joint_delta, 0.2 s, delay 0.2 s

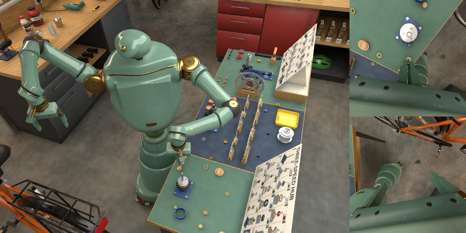R joints 18 138 -9 116 164 -93 39, 306 -419 1269, 0 0 -100, 0 -100 0, 110. L joints 79 35 -84 110 115 -112 -79, 415 125 1014, -1 0 -100, -18 -98 0, 5. Torso joints 406. Base. Camera 1167 89 2143, -68 3 -73, 13 99 -8

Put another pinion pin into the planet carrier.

R500500500499500500500500 L565457502392563481547495 B500500500
